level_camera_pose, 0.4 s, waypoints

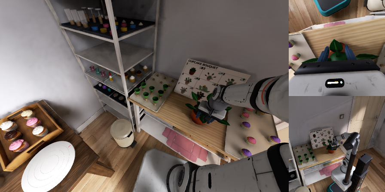R 343 503 283, 8 99 8, -79 2 62, 52. Base. Camera 641, 0 74 68, 100 0 0
R586626321508599508421502562052 B500500500

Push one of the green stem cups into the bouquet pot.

R579613325508599508421502562064
